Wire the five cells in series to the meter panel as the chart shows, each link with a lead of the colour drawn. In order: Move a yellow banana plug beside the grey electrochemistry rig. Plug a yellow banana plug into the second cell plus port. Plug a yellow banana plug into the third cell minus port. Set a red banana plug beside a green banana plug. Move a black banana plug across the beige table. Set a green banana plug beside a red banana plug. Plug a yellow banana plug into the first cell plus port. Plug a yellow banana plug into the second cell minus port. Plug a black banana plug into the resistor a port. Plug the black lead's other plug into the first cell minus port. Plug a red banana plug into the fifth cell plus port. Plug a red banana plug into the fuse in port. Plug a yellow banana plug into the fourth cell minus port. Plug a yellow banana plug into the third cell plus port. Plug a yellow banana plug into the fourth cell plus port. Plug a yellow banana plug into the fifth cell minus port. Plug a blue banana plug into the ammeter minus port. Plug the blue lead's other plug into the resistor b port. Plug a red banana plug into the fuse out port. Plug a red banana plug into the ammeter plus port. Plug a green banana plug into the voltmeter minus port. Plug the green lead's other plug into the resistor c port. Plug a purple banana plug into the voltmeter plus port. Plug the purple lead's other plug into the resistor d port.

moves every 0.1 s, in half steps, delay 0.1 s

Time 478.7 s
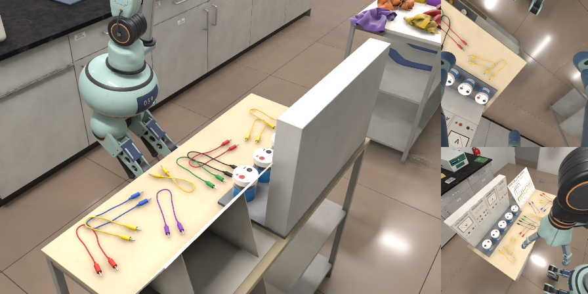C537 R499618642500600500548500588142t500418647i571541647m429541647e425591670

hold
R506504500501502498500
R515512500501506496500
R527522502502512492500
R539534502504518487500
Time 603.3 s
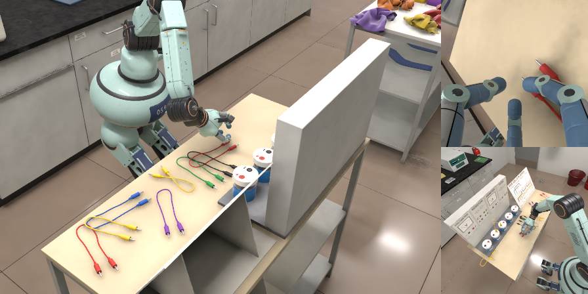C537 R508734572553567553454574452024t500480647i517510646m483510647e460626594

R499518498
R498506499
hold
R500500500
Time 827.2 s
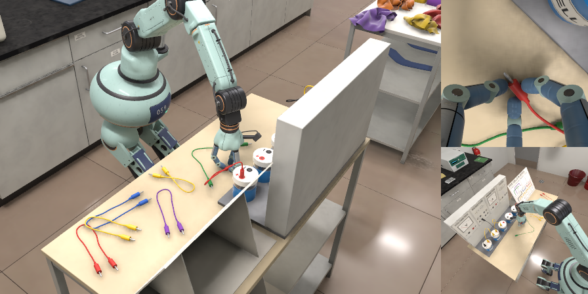C537 R510742540500600499455500411019t500482645i516509645m486508644e473629601

R502500501
R502498501i502501500
R502494499
R501488498
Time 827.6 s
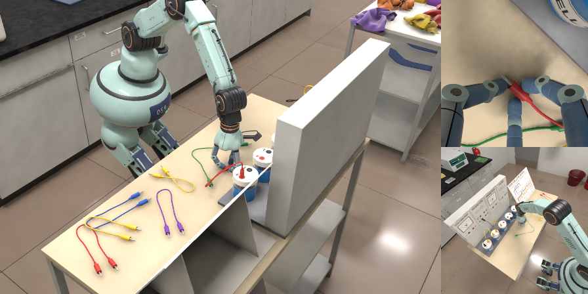C537 R510742540500600499455500411021t500481645i517510645m486509645e474628601

R501490498i499500500
Rt500499500i500500501m498501500
R500500500t500498501m497502501
Ri501501501m496502501
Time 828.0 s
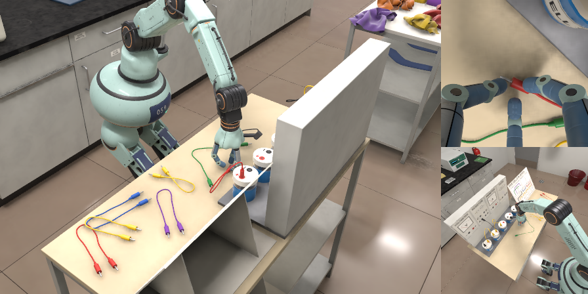C537 R511741540500600499455499411022t500481645i518510646m485509645e473628601

Rt500498501
hold
hold
hold
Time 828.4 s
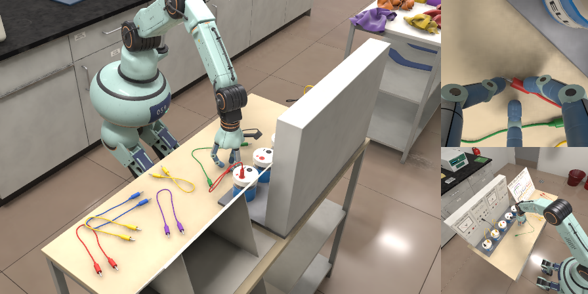C537 R511741540500600499455500411026t500479646i518510646m482511645e473628601

R499490502505500497500m498501501
R498480501510500495500t500502499i495497498m503498499
R497476497517500493500t500501501i499500500m501500501
R497480495524498491500t500502500i497498499m502498499
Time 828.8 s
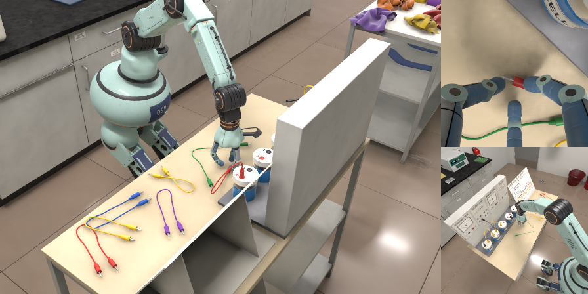C537 R510738540503600504455505411024t500480646i517510646m482510646e472628600

R500486492527498487500t500505499i494497498m506497498
R501490490529498486500t500499500i501501501m499500501
R502494488529498486500
R502498486531500487500t500497501
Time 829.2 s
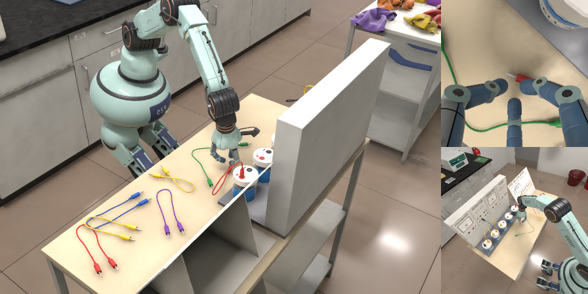C537 R511735539511596525458527413019t500482646i514508645m485509645e469636592

R500500485531500487500
R499502489530498484500
R498504493530498484500i501500500
R499504498529500486500
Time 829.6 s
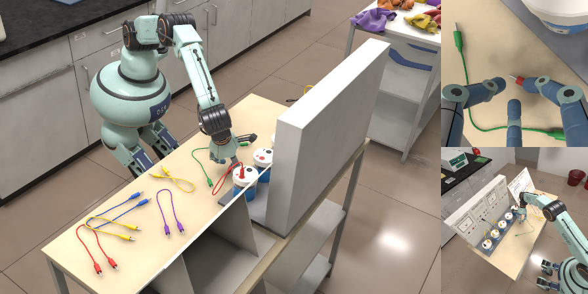C537 R511734537521587545463550422024t500480646i517510647m482510647e466650582

R501506498529500486500
R501508498527498487500
R500508500519500491500
R500506500514500494500
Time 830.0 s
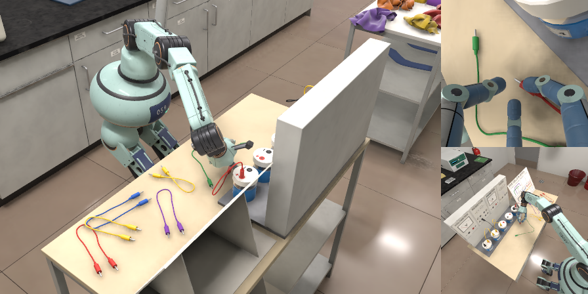C537 R511735537528574561469567433025t500480646i518510647m482510647e464665576

hold
hold
hold
hold
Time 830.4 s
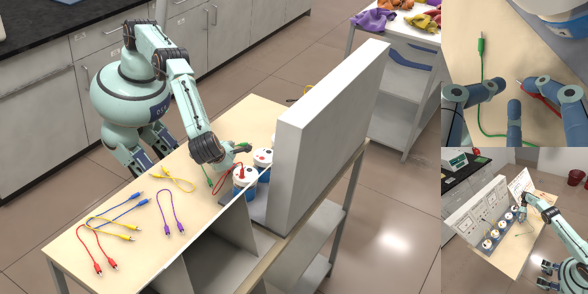C537 R511735537529570565471571436025t500480646i518510647m482510647e463669575

R499510498498492501500
R499520496495486503500
R499518498498490501500
R499514498
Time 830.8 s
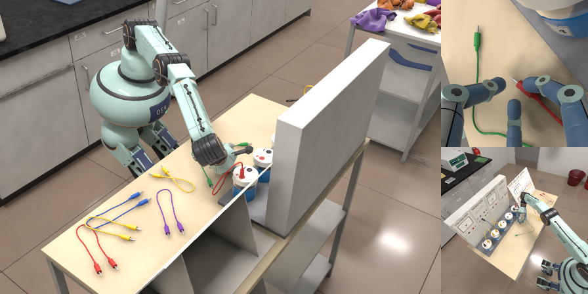C537 R511738537525572565474569433025t500480646i518510647m482510647e464675575

R498510499500498500500
R501508498
R501508498
R500510500
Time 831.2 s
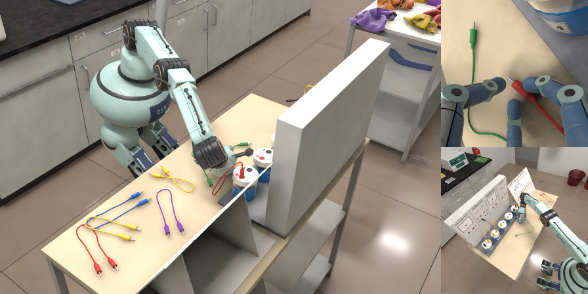C537 R511740536524572565475569432025t500480646i518510647m482510647e464679575

R499508502
R500506500
R500506500
R502508501
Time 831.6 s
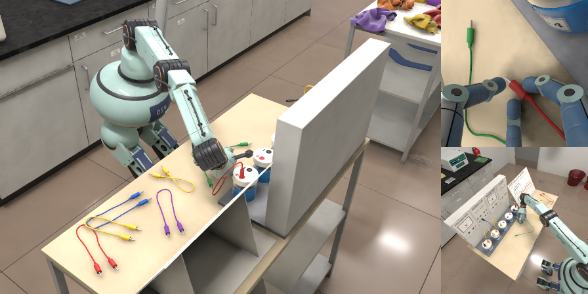C537 R511741536524572565475569432024t500480646i518509646m482508646e464679575

R502508501m500502500
Ri500503501m500503501
Rm500505501
R501506502i501505502
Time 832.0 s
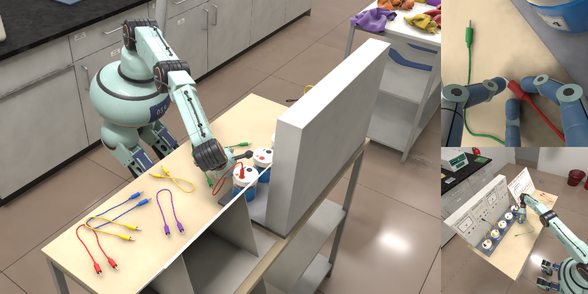C537 R511741536524572565475569432023t500480646i517507646m482507646e464680574

Rm500506501
Ri501506502
Rm499507502
Ri502507502
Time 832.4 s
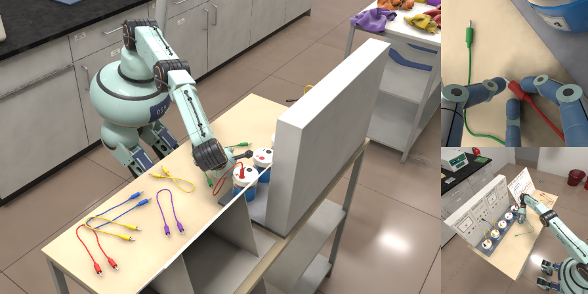C537 R511741537524572565475569432023t500480646i517508646m483508646e464679575

Rt500503500i498503501m503503501
Rt500503499i497500499m503501499
R502510501t500506498i492497497m508498497
Rt500508496i489496495m510496495
hold
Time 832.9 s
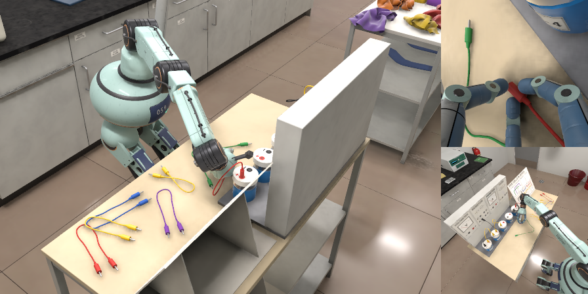C537 R511742537524572565475569432012t500485644i512505644m487505644e464680575

Rt500504498i493498497
Rm507499498
Rt500501500
hold
hold
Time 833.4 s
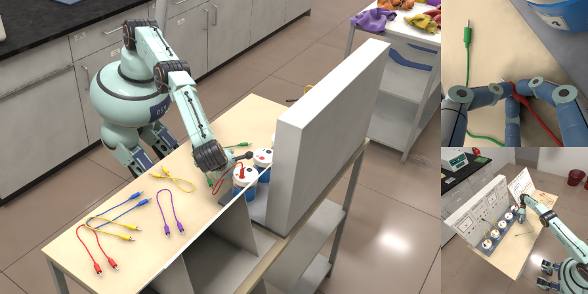C537 R511742537524572565475569432008t500489643i512504644m488504644e464680575

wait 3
R499502502
hold
Ri493500498
hold
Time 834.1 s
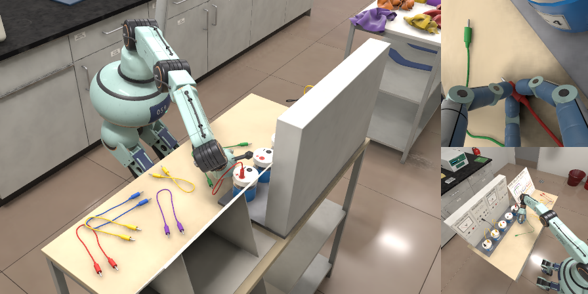C537 R511742537524572565475569433008t500489643i512504644m488504644e464679575

hold
R500498500
R502494499
R502490499
R500486500i493499497
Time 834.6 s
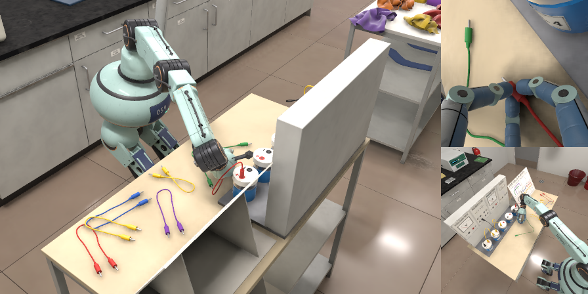C537 R511742537524572565475569433008t500489643i512504644m488504644e464679575

R498482501
R498482501
R498482501
R498482501
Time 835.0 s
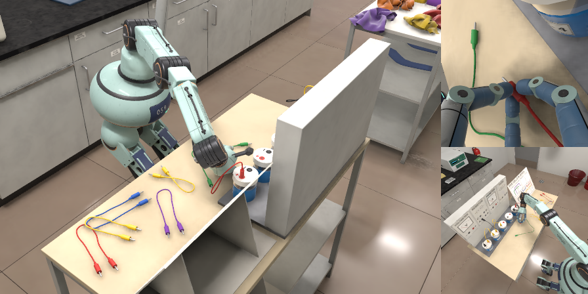C537 R511738537524572565475569432008t500489643i512504644m488504644e464675575

R498490501
hold
hold
R498486499499504502500
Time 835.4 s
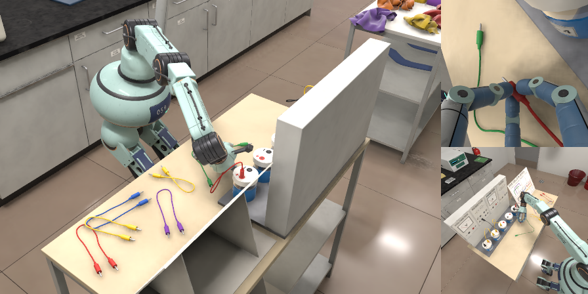C537 R510736537524572565475569432008t500489643i512504644m488504644e464673575

R496470499499508502500
R494456500498514506500
R492452500500518508500
R494454500499524510500
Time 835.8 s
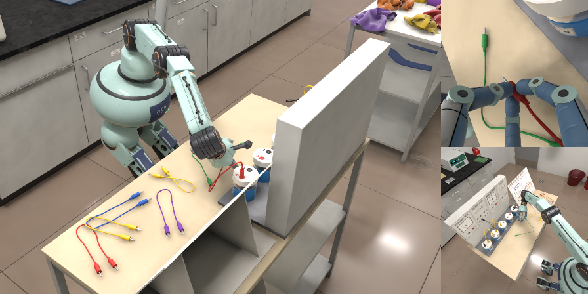C537 R510729537527573563468568434008t500489643i512504644m488504644e463661577

R496464499498526512500
R497466497498528512500
R498464493497528511500
R495464494495528511500
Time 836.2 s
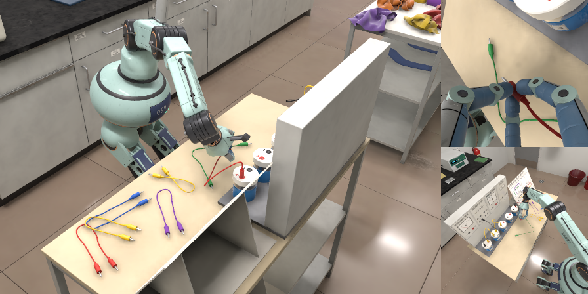C537 R509721536532576556450564442008t500489643i512504644m488504644e461649581

R493462496495530509500
R494462494495530509500
R493464489495528509500
R494464486494528506500
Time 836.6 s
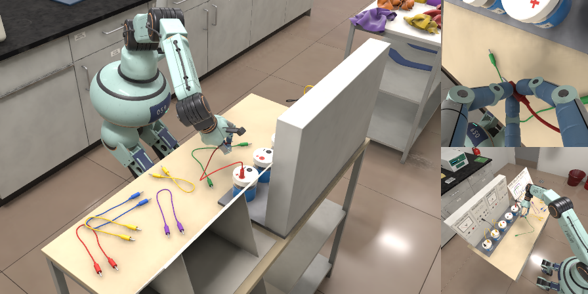C537 R508713534538580546434558453008t500489643i512504644m488504644e459637586

R494462486492528506500
R495462484492530506500
R495462482493530504500
R495464482493530504500
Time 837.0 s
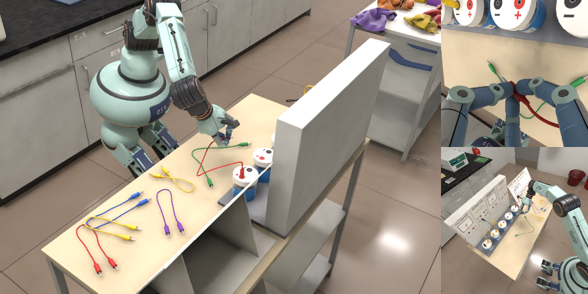C537 R507706531543584532422553466008t500489643i512504644m488504644e456628591

R495466482493528504500
R497470482493528502500
R499472481493530502500
R501476482496530501500
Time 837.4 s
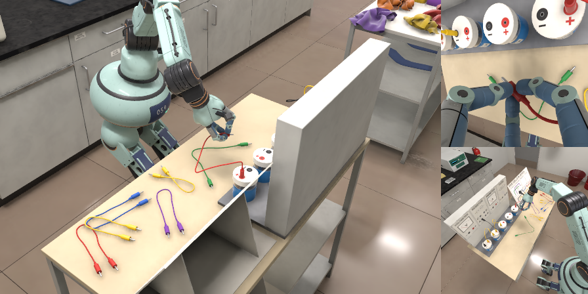C537 R506699526547586518415550481008t500489643i512504644m488504644e454621596

R504478480496530501500
R505480476494530498500
R508484475494530498500
R509484471494530498500
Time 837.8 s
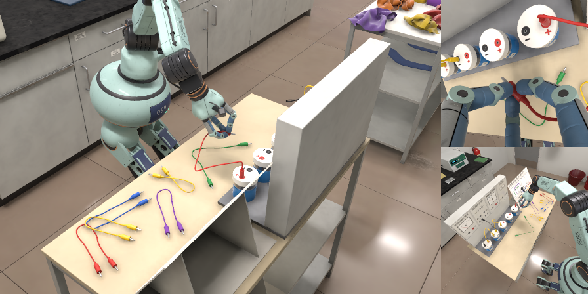C537 R507694521550587504413550499008t500489643i512504644m488504644e454617600

R513488471497530497500
R519488466495530494500
R522488463494530494500
R524490461494530492500
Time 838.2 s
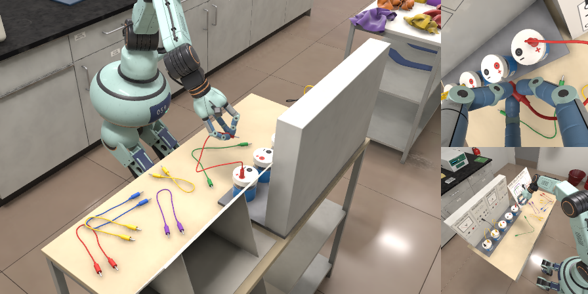C537 R510691514552585490416552517008t500489643i512504644m488504644e455617601

R526492462496528493500
R530492463497528491500
R531492466495528488500
R530494469497528489500
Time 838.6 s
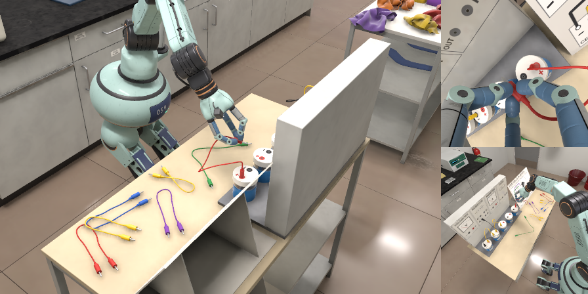C537 R516689505553581477425558532008t500489643i512504644m488504644e457618600

R532496470497528489500
R534498471498528487500
R536500471500526487500
R546504466498520487500
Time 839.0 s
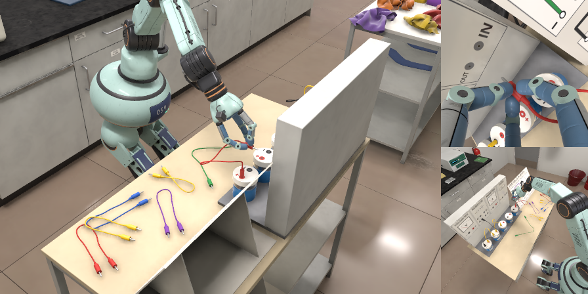C537 R523688498554576465439565546008t500489643i512504644m488504644e460621599

R553508462495512488500
R542512467494504492500
R525508478495500496500
R512504489
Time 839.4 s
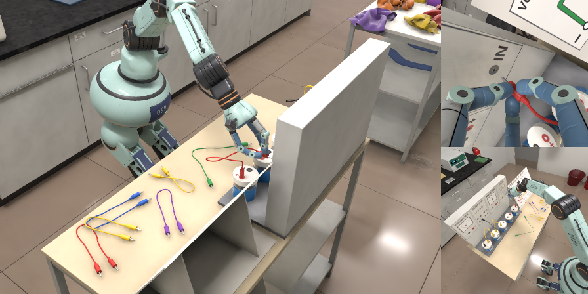C537 R532690491556572459447570548008t500489643i512504644m488504644e463628595

hold
hold
hold
hold
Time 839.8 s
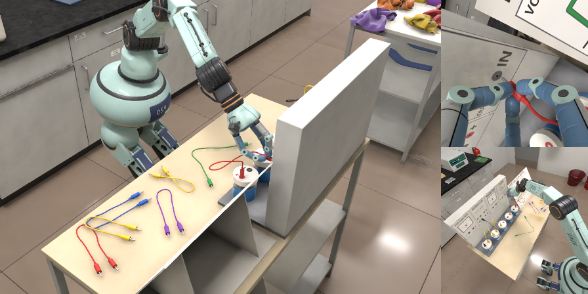C537 R533690490557571458447570548008t500489643i512504644m488504644e464628594

hold
R504498501
R506498502501498502500
R508498500505498506500
R509496498505498506500
R507498498
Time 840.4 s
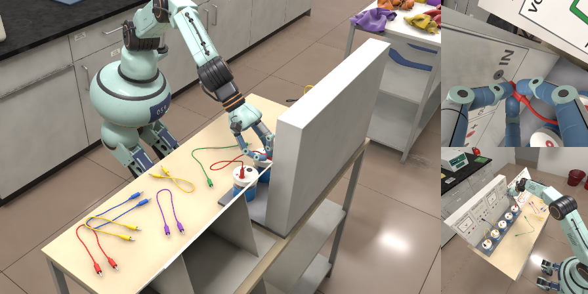C537 R535690490555573460445568549008t500489643i512504644m488504644e465631593

hold
hold
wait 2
R501502498
R501502496
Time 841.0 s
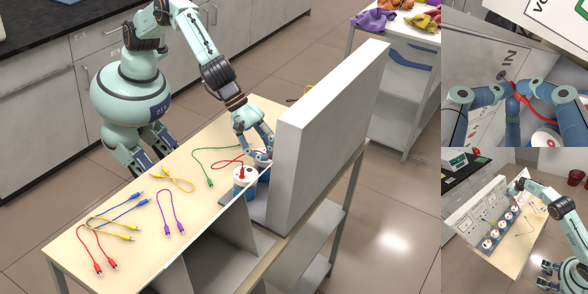C537 R535690490555574461444567549008t500489643i512504644m488504644e465631593

R503502497
R503500497
R503500497
R503500497
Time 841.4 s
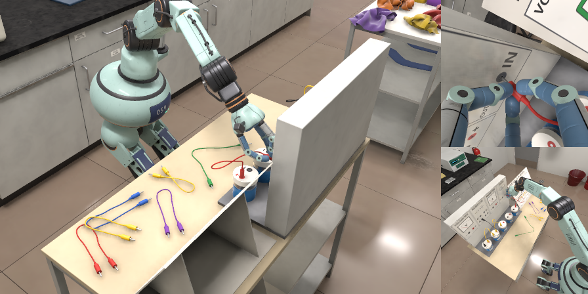C537 R536690489555574461444567549008t500489643i512504644m488504644e465632592

R505500497
R507500498
R507500498
R505502497
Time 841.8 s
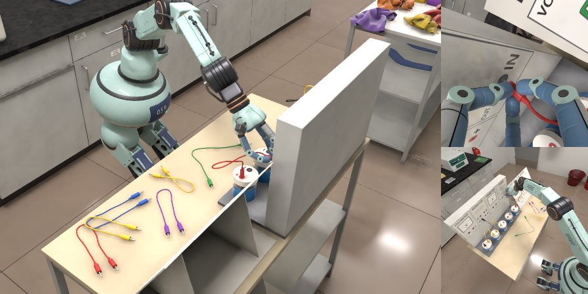C537 R537690489555574461444567549008t500489643i512504644m488504644e466634591

R506502495
R500500500
R499500502
hold
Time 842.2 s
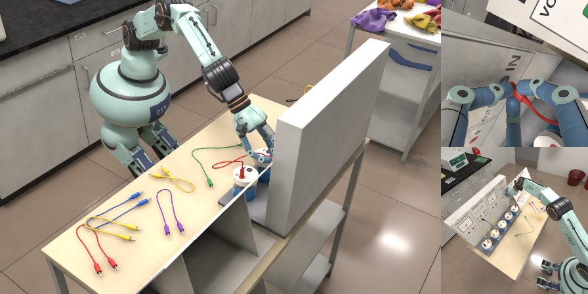C537 R537690488555574461444567549008t500489643i512504644m488505644e466634591

hold
hold
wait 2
R500502500
R502502501
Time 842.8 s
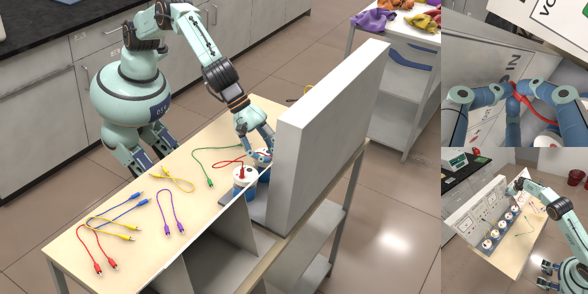C537 R537690488555574461444567549008t500489643i512504644m488505644e466634591

R502500499
R503498497
R505500497
R505502497
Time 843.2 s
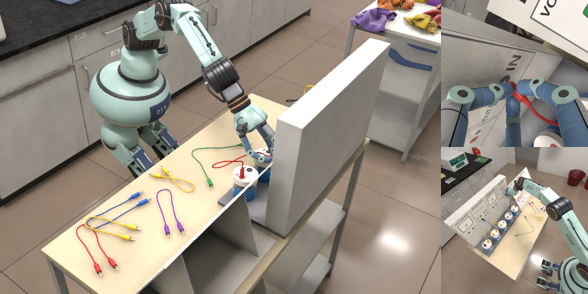C537 R537690488555574461444567549008t500489643i512505644m488505644e466634591

R505502497
R500500500
hold
hold
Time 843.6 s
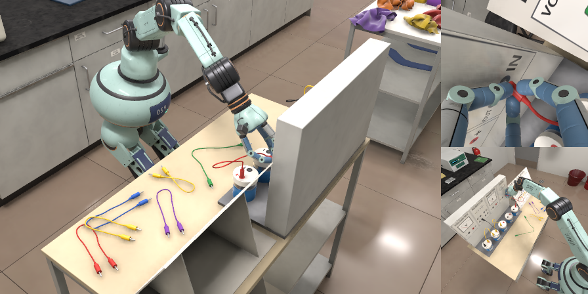C537 R537690488555574461444567549008t500489643i512505644m488505644e466634591

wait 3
R502500499
hold
R503500497
hold
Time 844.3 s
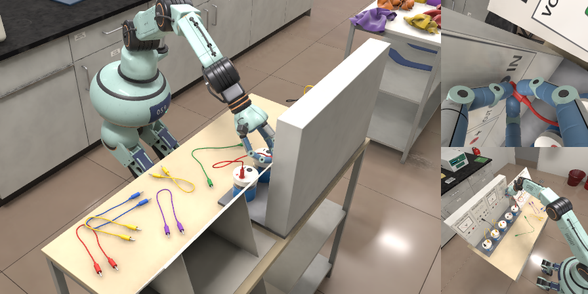C537 R538690488555574461444567549008t500489643i512505644m488505644e466635591

hold
R502500499
hold
hold
